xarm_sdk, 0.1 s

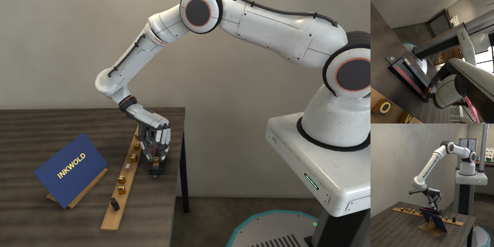R 495 -269 49, 11 43 -90, -95 30 3, 6, tips 23 45 177, 23 82 178, 9 64 89, -14 61 80, -31 59 72. Camera 541 451 663, -18 -81 -56, -97 25 -5
arm.set_servo_cartesian([494.6, -268.6, 49.2, 178.1, 26.3, -108.4])
arm.set_gripper_position(39)
arm.move_thumb(22.9, 45.3, 176.6)
arm.move_index(23.4, 82.0, 178.5)
arm.move_middle(9.4, 63.8, 89.1)
arm.move_ring(-14.5, 60.7, 79.5)
arm.move_little(-31.3, 59.4, 72.0)

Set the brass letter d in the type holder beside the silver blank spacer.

arm.set_servo_cartesian([495.5, -265.7, 47.2, 178.2, 26.3, -108.3])
arm.set_gripper_position(0)
arm.move_thumb(24.7, 59.5, 173.0)
arm.move_index(25.4, 67.3, 173.4)
arm.move_middle(9.4, 63.9, 89.1)
arm.move_ring(-14.0, 60.4, 79.2)
arm.move_little(-30.6, 59.4, 71.8)
